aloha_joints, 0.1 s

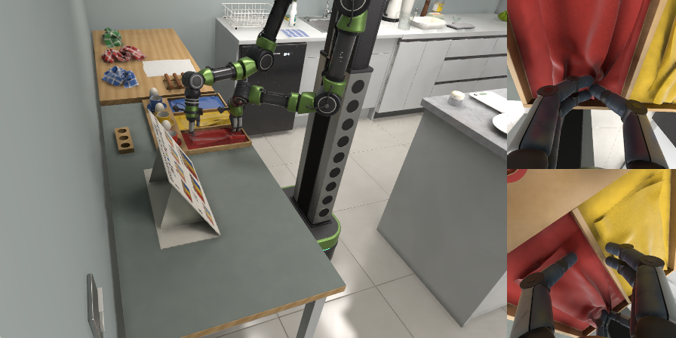R joints -14 15 74 16 -77 126, 536 -118 835, -15 -31 -94, -39 -85 34, 41, tips 0 -30 145, 12 28 147, -12 28 147. L joints -37 -5 95 37 -66 118, 361 -70 834, 0 -5 -100, -1 -100 5, 0, tips 0 6 141, 12 -6 144, -12 -6 144. Torso joints 726. Base. Camera 875 1280 1685, -34 -73 -60, -93 37 8
[-0.638, -0.081, 1.654, 0.648, -1.160, 2.063, 0.00, 0.000, 0.006, 0.141, 0.012, -0.006, 0.144, -0.012, -0.006, 0.144, -0.238, 0.253, 1.298, 0.281, -1.337, 2.206, 0.32, 0.000, -0.030, 0.145, 0.012, 0.028, 0.147, -0.012, 0.028, 0.147, 0.726, 0.000, 0.000, 0.000]

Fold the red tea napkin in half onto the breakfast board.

[-0.660, -0.090, 1.699, 0.608, -1.189, 2.115, 0.00, 0.000, -0.009, 0.133, 0.012, 0.007, 0.138, -0.012, 0.006, 0.138, -0.238, 0.254, 1.290, 0.278, -1.334, 2.207, 0.37, 0.000, -0.035, 0.146, 0.012, 0.028, 0.147, -0.012, 0.028, 0.147, 0.726, 0.000, 0.000, -0.001]
